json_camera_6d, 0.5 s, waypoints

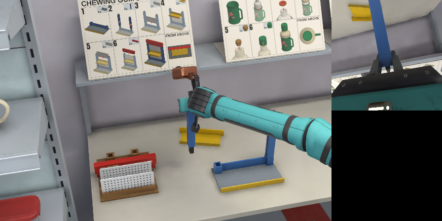R 87 -24 1607, -14 0 99, -98 14 -14, 26. Camera 1168, -4 -84 -55
{"arm": {"position": [0.087, -0.024, 1.607], "rotation": [0.140, 0.990, 0.016, -0.980, 0.141, -0.142], "gripper": 0.026}}

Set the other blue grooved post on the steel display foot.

{"arm": {"position": [0.187, 0.000, 1.590], "rotation": [0.140, 0.990, 0.014, -0.980, 0.140, -0.141], "gripper": 0.000}}
